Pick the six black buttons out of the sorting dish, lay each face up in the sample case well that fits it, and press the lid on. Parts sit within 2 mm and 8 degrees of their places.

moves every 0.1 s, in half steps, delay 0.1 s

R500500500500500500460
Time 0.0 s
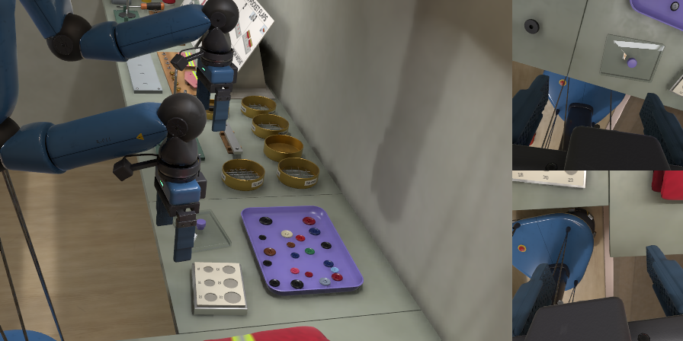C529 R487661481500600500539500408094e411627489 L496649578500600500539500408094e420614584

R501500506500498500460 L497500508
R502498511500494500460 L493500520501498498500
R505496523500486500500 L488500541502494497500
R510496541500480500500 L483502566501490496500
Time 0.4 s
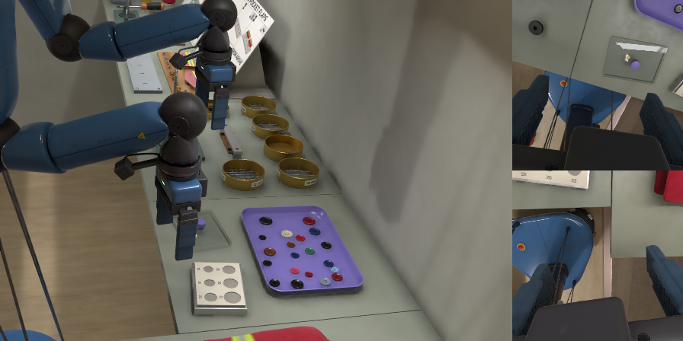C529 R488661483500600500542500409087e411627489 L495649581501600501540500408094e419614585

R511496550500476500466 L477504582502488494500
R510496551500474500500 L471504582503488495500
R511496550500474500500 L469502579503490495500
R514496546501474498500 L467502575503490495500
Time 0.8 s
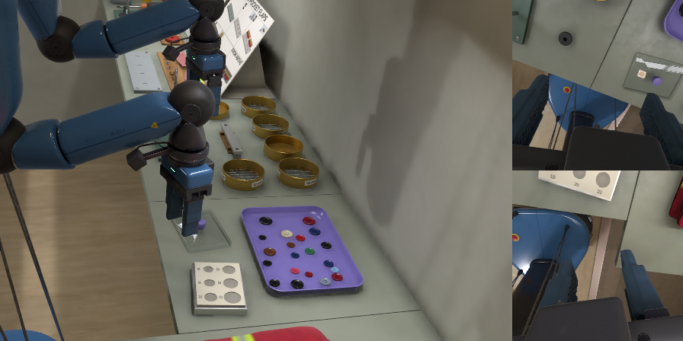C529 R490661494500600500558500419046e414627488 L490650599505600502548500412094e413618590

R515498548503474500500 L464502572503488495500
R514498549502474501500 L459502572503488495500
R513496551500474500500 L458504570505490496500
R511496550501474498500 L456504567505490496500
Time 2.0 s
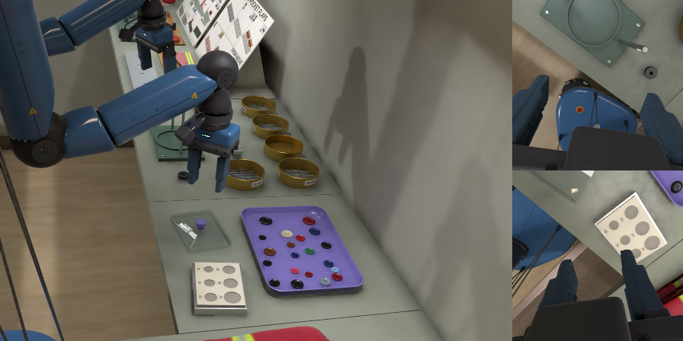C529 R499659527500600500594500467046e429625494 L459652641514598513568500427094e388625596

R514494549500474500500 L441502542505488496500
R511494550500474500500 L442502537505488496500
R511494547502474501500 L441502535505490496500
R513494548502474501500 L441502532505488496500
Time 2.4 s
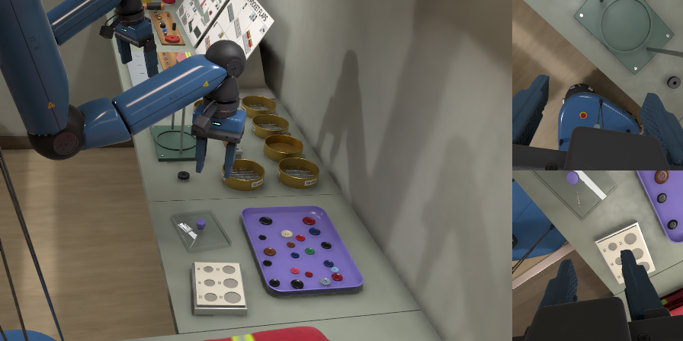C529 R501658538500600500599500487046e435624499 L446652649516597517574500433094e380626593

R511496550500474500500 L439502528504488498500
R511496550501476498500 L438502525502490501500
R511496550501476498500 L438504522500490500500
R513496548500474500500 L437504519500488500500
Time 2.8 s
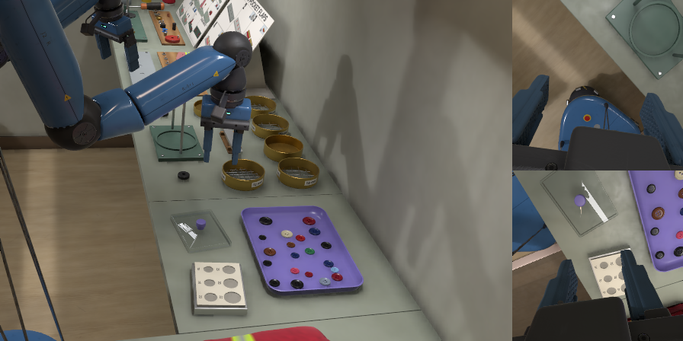C529 R504657549500600500600500506046e440621505 L432653656516597520579500439094e374627589

R512496545500476500500 L441502515502488501500
R510494541500478500500 L450502511502490501500
R508496530500484500500 L461502507499494502500
R506498519503490500500 L475500504499496502500
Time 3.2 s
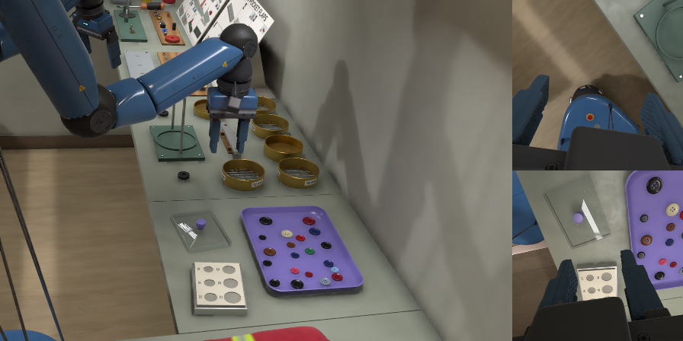C529 R507656558500600499597501524046e445618511 L420654659514597522584500446094e371627584

R503498510503494500500 L487500501
R500498503500498500500 L496500499
hold
hold
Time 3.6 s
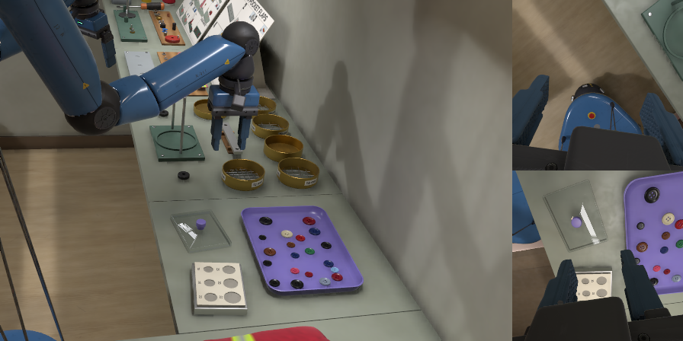C529 R507656560500600500596500527046e446618513 L418654659514597522585500447094e370627583

hold
B504500500
B512500500
B519500500
B524500500
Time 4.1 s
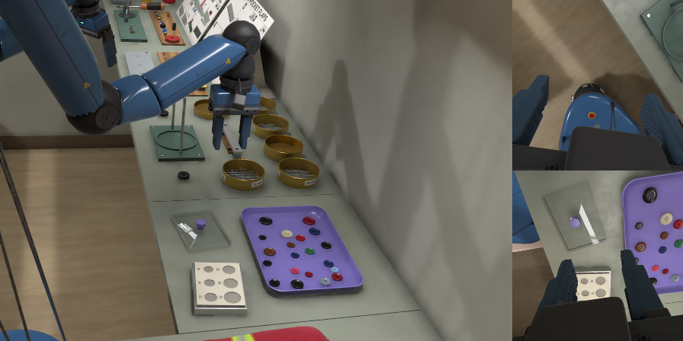C529 R508655561500600500596500527046e448618514 L419653660514597522585500447094e373627584

B529500500
B532500500
B532500500
B531500500
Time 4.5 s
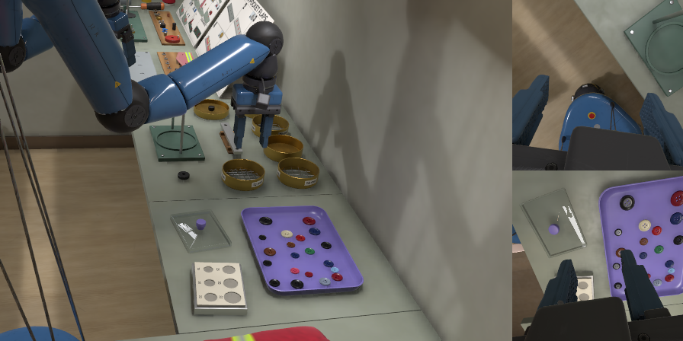C529 R521656566500600500596500527046e460618518 L431654665514597522585500447094e384627589

R497498498 B529500500
B524500500
B518500500
B511500500
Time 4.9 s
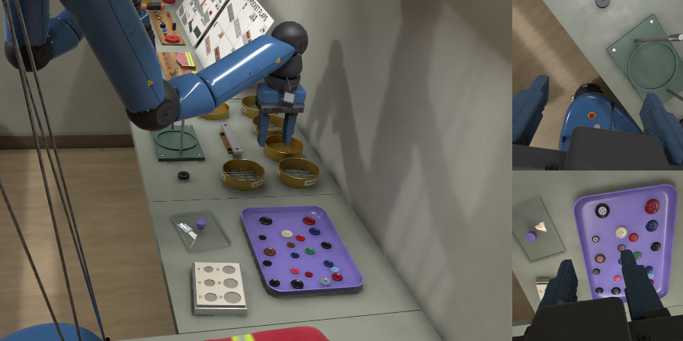C529 R533656571499600500596501527046e472618523 L443654670513597521585500447094e396627594

hold
hold
hold
R498502499 L497502498
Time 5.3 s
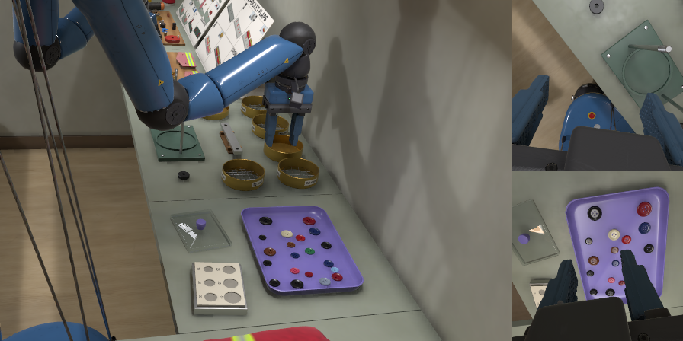C529 R535656572499600500596501527046e474618524 L446654671513597521585500447094e398627595

R502516501e500516500 L502516501e500516500
R504532501e500534500 L503532502e502534501
R502544501e500542500 L503542502e500542500
R500550500e498542499 L502550501e498540496
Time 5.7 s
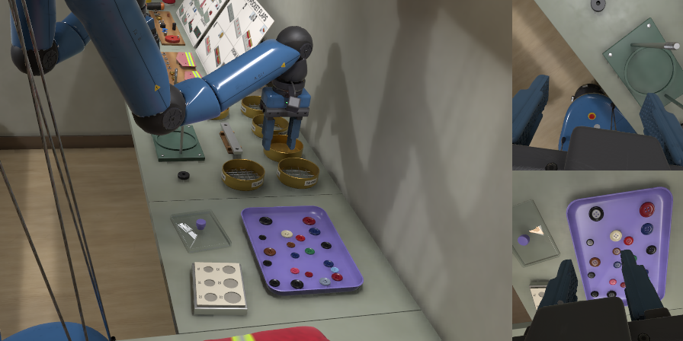C529 R535660572500600500596500527046e474621524 L445658671514597521585500447094e398630595

R498548499e498540499 L498548499e498540496
R497540498e500540500 L497540498e498540499
R498536499e500540500 L498536499e500540500
R500538500e500540500 L500538500e500540500
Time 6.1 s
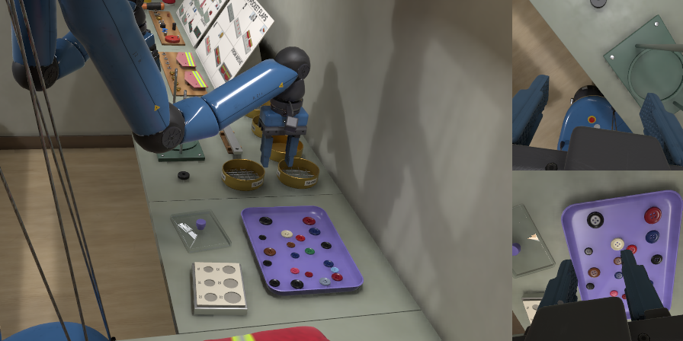C529 R535670572500600500596500527046e474630524 L445668671514597522585500447094e398639594

R502540501e500540500 L502538501e502540501
R500540500e500540500 L502540501e500540500
R500538500e500540500 L500538500e500540500
R498530499e502540501 L498530499e502540504
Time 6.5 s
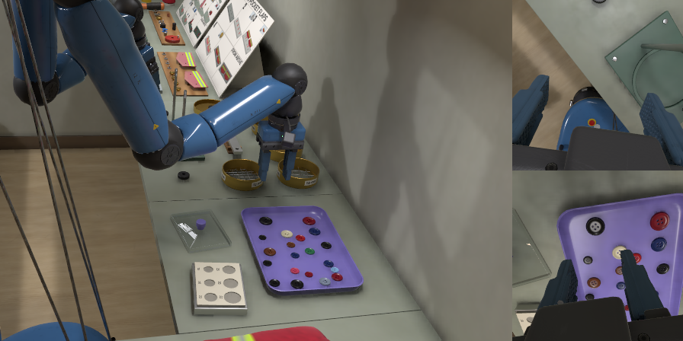C529 R535679572500600500596500527046e474639524 L446677671514597522585500447094e398648594

R498514499e503528502 L498514499e502530504
hold
R502500501
L500502500
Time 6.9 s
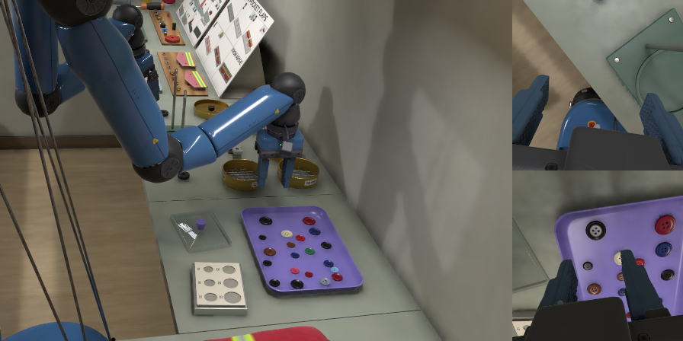C529 R535683572500600500596500527046e474645524 L445681671514597522585500447094e398654595

hold
R500500500500500500496
R500506500
R498514499
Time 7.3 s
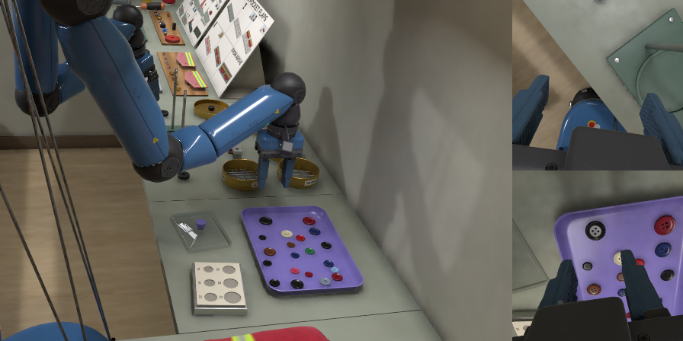C529 R535683572500600500596500527046e474645524 L445681671514597522585500447094e398654595

R498528499500500500506
R498546499
R500556500
R499558502
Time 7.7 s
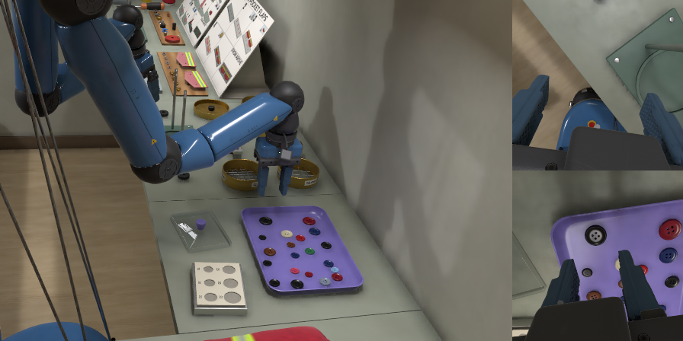C529 R535690572499600500596501527042e473646523 L445681671514597522585500447094e398654595

R497554500
R498548499
R500536500
R500522500
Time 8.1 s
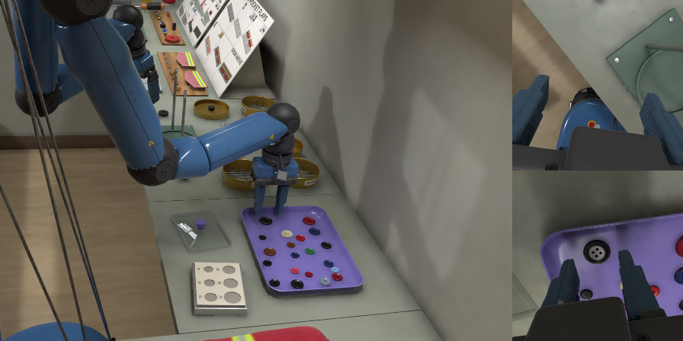C529 R535702572499600500596501527042e472646523 L445681671514597522585500447094e398654595

R497510500
hold
R500500500
hold
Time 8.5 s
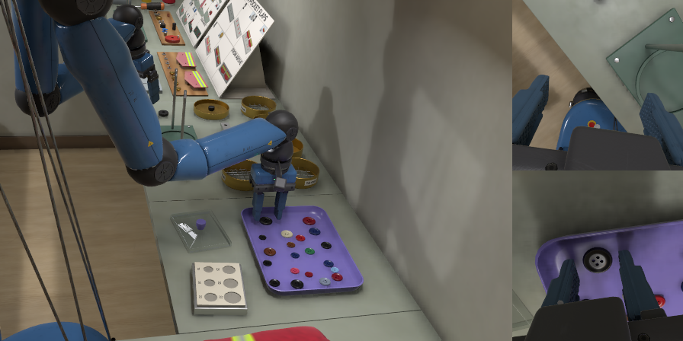C529 R534705572500600500596501527042e472647522 L445681671514597522585500447094e398654595

hold
hold
hold
R502498501
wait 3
R498502499
R498506499
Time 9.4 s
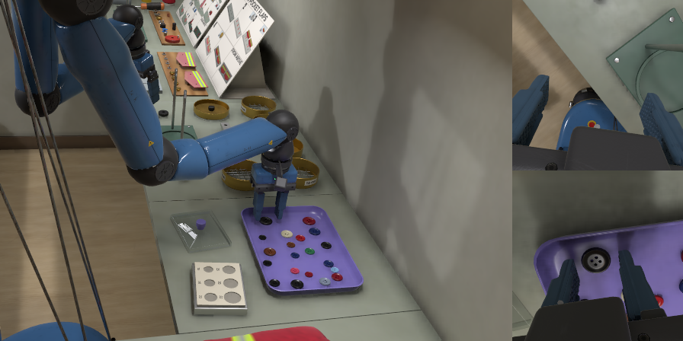C529 R535705572500600500596500527042e472646523 L445681671514597522585500447094e398654595

R500510500
R499514502
R497514500
R497510500
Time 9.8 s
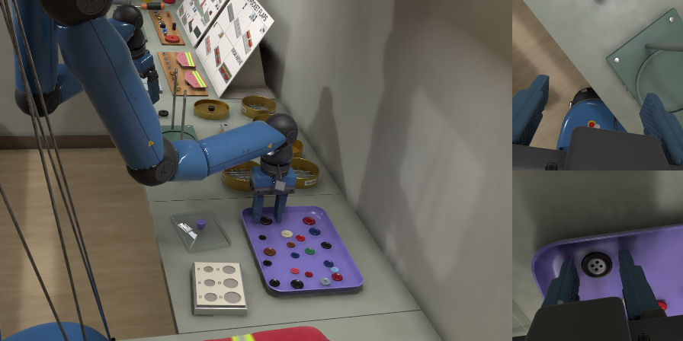C529 R534707572499600500596501527042e472646523 L445681671514597522585500447094e398654595

R499508502
hold
R498504499
hold
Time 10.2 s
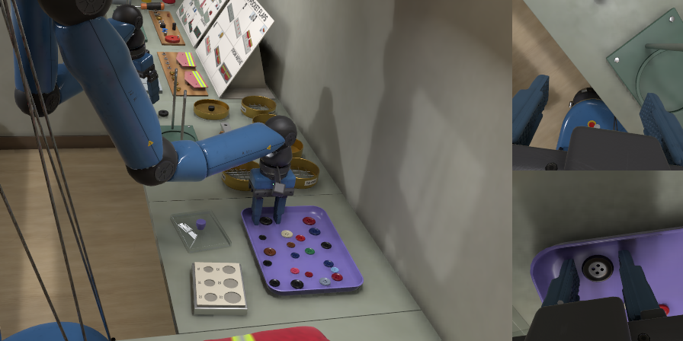C529 R534708572500600500596500527042e472646523 L445681671514597522585500447094e398654595

hold
R498502499
R498500499500500500497
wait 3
R500500500500500500497
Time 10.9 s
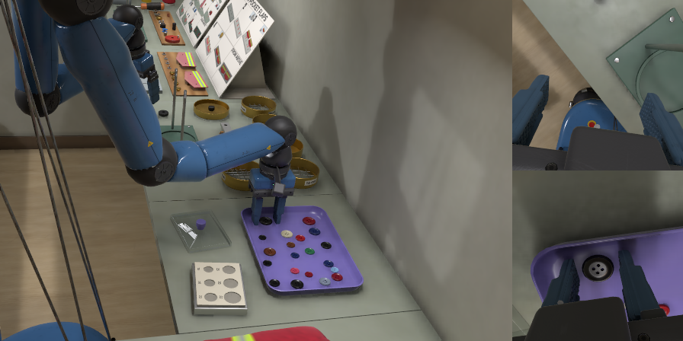C529 R534708572500600500596500527040e471647523 L445681671514597522585500447094e398654595

R500500500500500500497
R500500500500500500497
R500500500500500500497
R500500500500500500497
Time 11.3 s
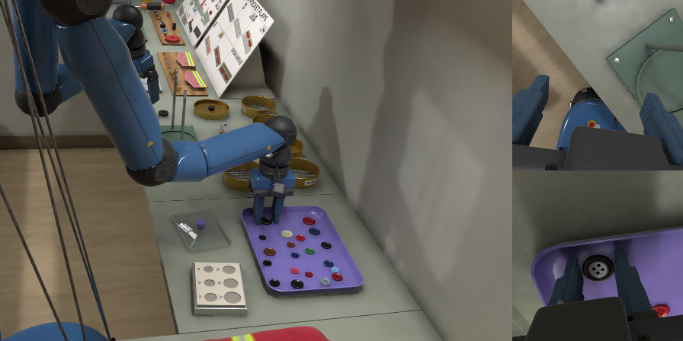C529 R534708572500600500596500527034e471647523 L445681671514597522585500447094e398654595

R500500500500500500497
R500500500500500500497
hold
R500500500500500500497
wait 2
R500490500
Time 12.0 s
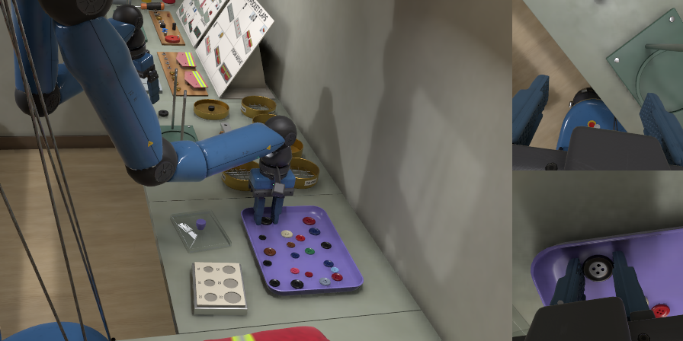C529 R534708572500600500596500527031e471647523 L445681671514597522585500447094e398654595

R500476500500502500500
R500454500500504500497
R498438496500504500500
R495440477500504500500
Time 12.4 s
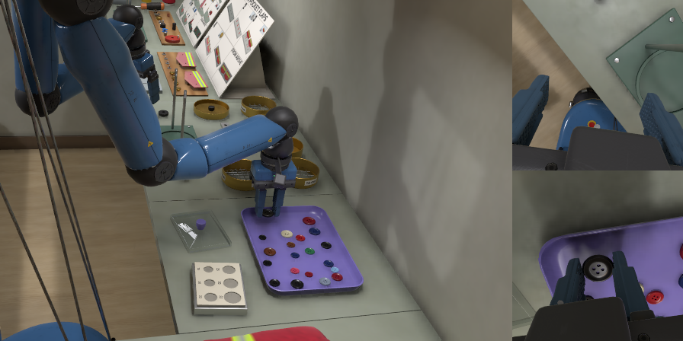C529 R534701572500600500597500525031e471647523 L445681671514597522585500447094e398654595

R490452456
R487474442499504502500
R484492432499504502500
R482500428500504500500
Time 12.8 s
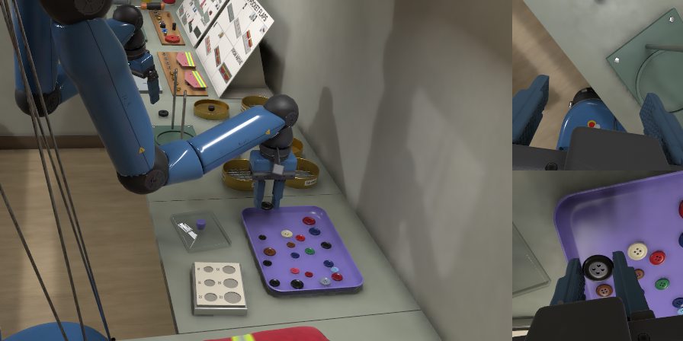C529 R532692562499600500597500523031e468649518 L445681671514597521585500447094e398654595

R482502428500504500500
R484502430499504502500
R484502430497504500500
R484502430498504499500
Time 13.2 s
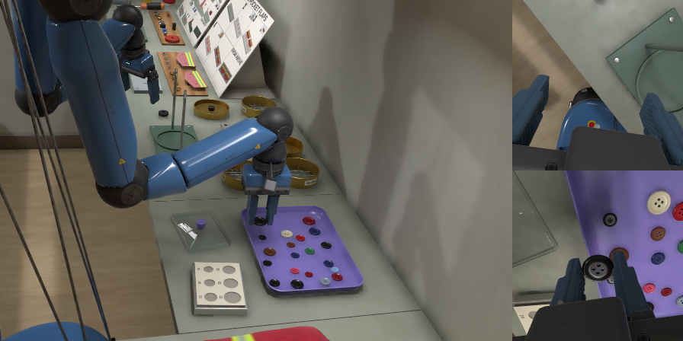C529 R528693546499600500598501520031e461652510 L445681671514597522585500447094e398654595

R482500428500504500500
R482500428500504500500
R484500430500504500500
R484500430500504500500
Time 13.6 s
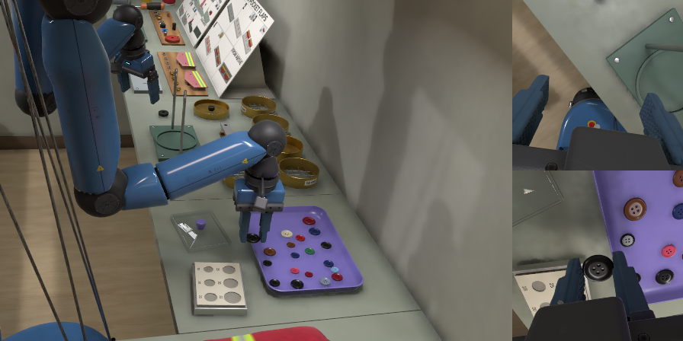C529 R524693530500600501599500517031e452654504 L445681671514597522585500447094e398654595

R482502431497504500500
R484502430497504500500
R485502431500504500500
R485502438500504500500
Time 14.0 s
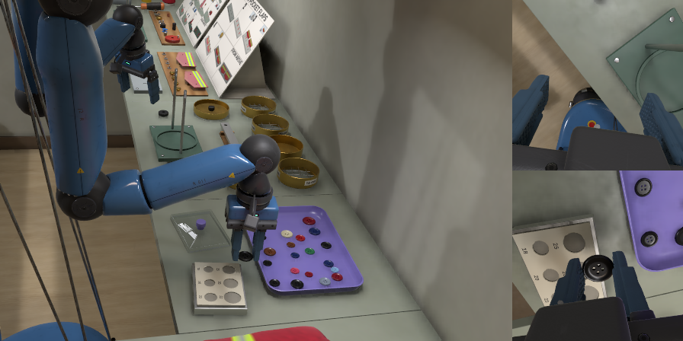C529 R520693514499600500599500514031e445654501 L445681671514597521585500447094e398654595

R488500448
R489500463497502500500
R493500478
R497500490
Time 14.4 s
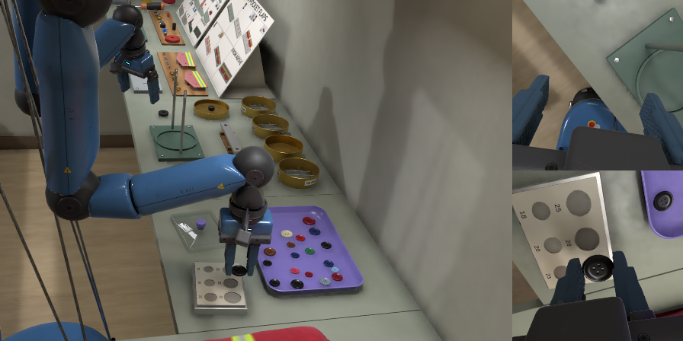C529 R518693504499600500599501512031e441654500 L445681671514597522585500447094e398654595

R500500497
hold
hold
R500502497
R499508492
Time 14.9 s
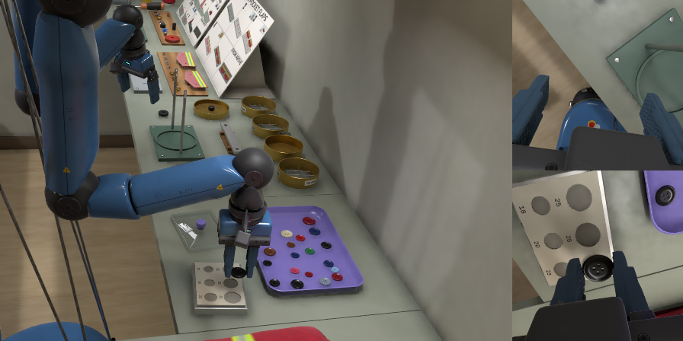C529 R518693503499600500599501512031e441654500 L445681671514597522585500447094e398654595

R496514485
R495518479
R496522478
R495524479
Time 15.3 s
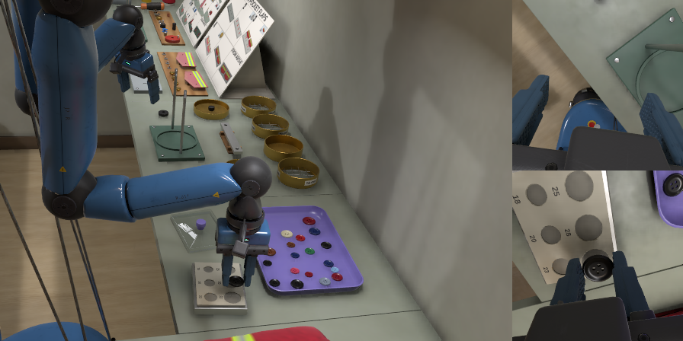C529 R517697500499600500599501512031e439654500 L445681671514597522585500447094e398654595

R496526488
R499524494
R500516497
R500510500
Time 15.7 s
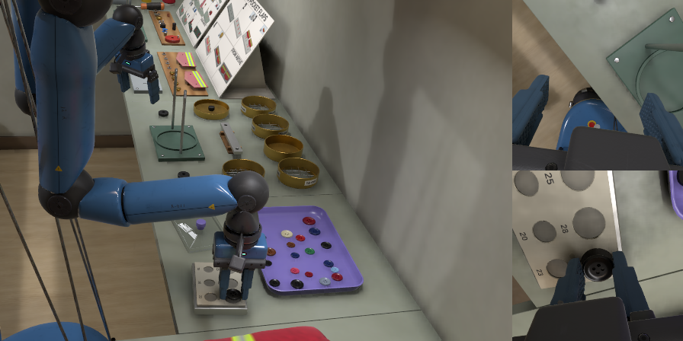C529 R516702497499600500599501512031e438654500 L445681671514597522585500447094e398654595

hold
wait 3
R499500502
R498502503
hold
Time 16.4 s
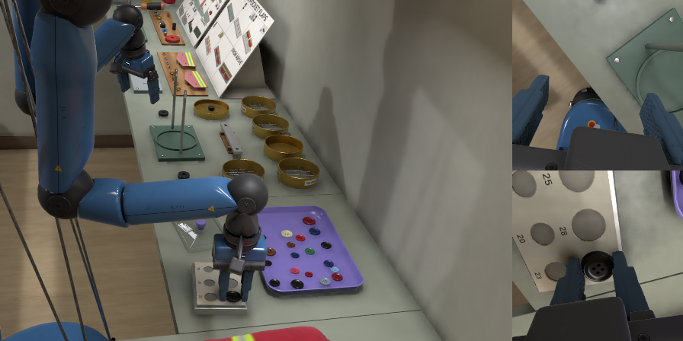C529 R516703498499600500599501512031e438654500 L445681671514597522585500447094e398654595

hold
R498502499500500500507
hold
hold
R500500500
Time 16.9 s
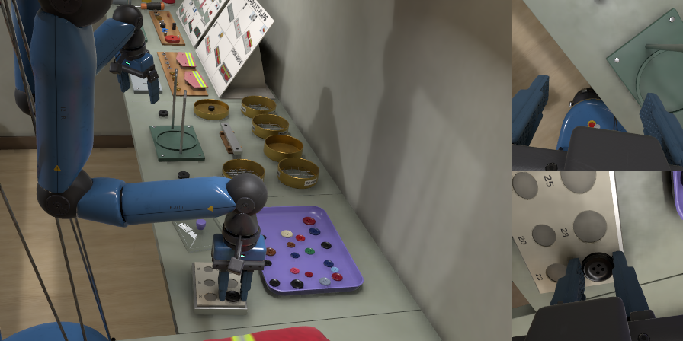C529 R516704498500600500599500512034e437654500 L445681671514597522585500447094e398654595

hold
hold
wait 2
R500490500
R502480501
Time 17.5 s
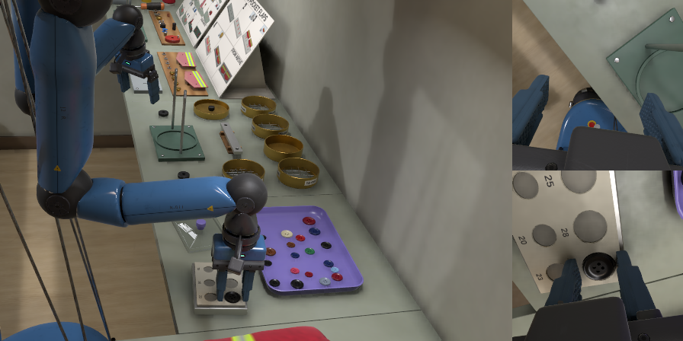C529 R516704498500600500599500512038e437654500 L445681671514597522585500447094e398654595

R520472509
R538472519
R549482527
R556496532
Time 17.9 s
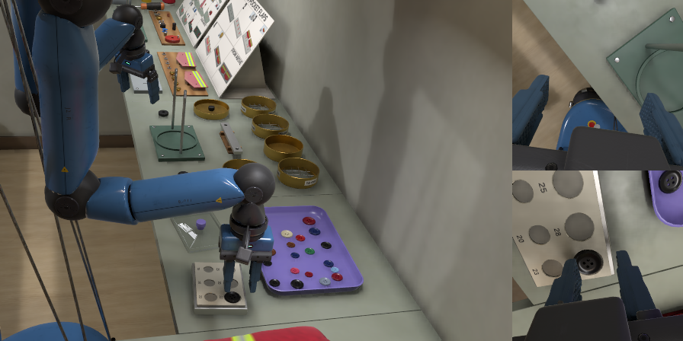C529 R520698500500600500599500512038e442654500 L445681671514597522585500447094e398654595

R559502534
R561500535
R559498534
R559500534
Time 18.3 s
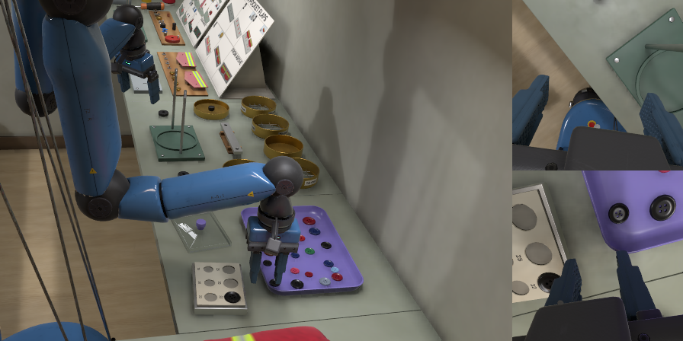C529 R533698507499600499599501512038e455653501 L446681671514597522585500447094e398654595

R559502534
R557504533
R543518523
R524530515
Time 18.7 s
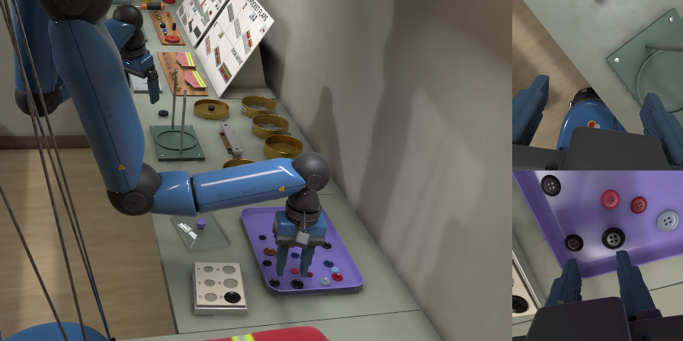C529 R546699515499600499599501512038e469650504 L445681671514597522585500447094e398654595

R510528507
R502518501
R498510499
hold
